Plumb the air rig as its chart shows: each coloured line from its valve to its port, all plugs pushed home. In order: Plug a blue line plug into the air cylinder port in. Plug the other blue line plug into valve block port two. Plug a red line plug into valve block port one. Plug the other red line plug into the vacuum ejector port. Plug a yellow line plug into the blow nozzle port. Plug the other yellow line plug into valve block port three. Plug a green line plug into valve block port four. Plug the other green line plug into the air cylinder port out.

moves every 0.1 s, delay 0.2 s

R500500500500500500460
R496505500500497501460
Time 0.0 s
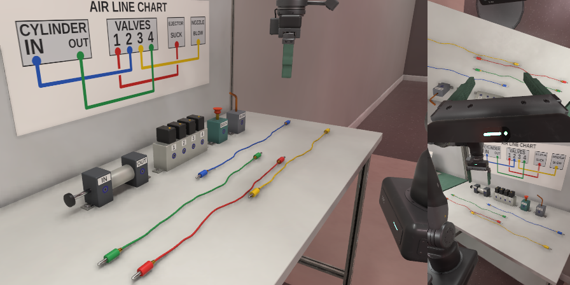C520 R544537473500600500479500402110e626451441

R489514501500492502460
R483522502501487504500
R479527503501484505460
R478529502500482505460
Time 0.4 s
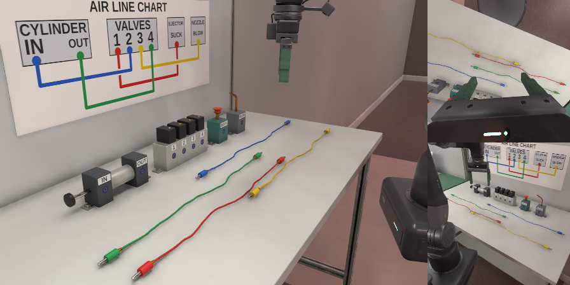C520 R540541473498600500487500401089e624451441

R477529503500482506463
R477529503500482506500
R478529503499483506500
R478529503498483505500
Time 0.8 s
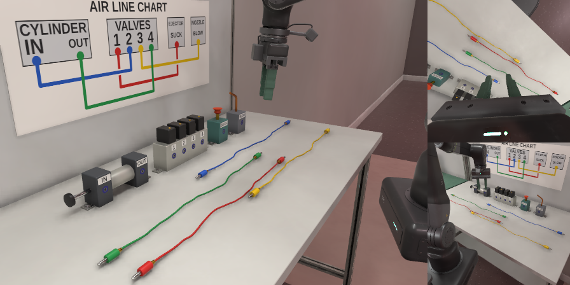C520 R531553474490600499513500401032e614452443

R477529503498482505500
R477529502499482505500
R477529502498483506500
R478529503497483505500
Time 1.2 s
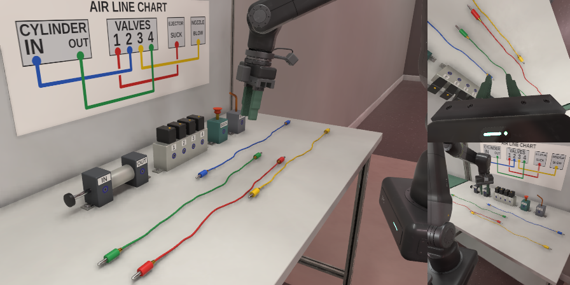C520 R520566476485599493539499408032e601456447

R478529503497482505500
R477528502497482505500
R477527503497482504500
R476527503497482504500
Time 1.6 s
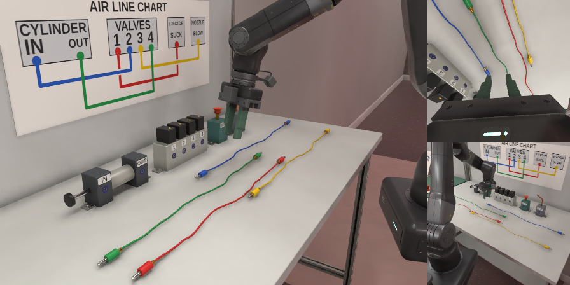C520 R510579477481597484562500421032e587462452

R475526503496483504500
R476522503497486503500
R479517502498489502500
R486510501499494502500
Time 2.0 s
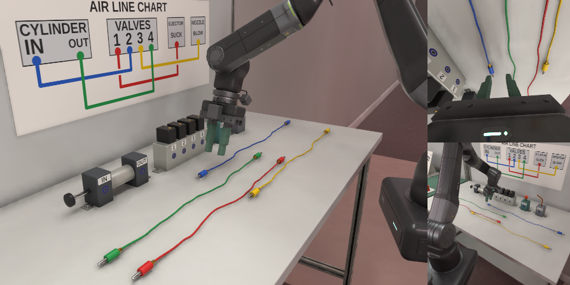C520 R499591478481595474580499440032e572471458

R495504500499498501500
hold
hold
hold
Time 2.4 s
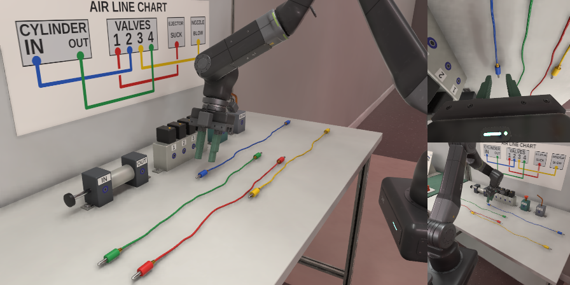C520 R494595479482594471584500446032e565477461

hold
hold
R501498499
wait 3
R501500500
R501502500
R500504500
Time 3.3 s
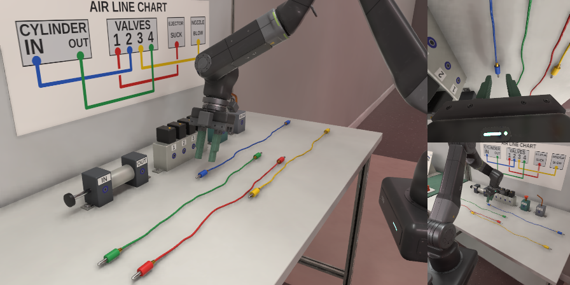C520 R494595479482594471584500446032e565477461

R500505499
R500504499500501500500
R500504499
R500504500
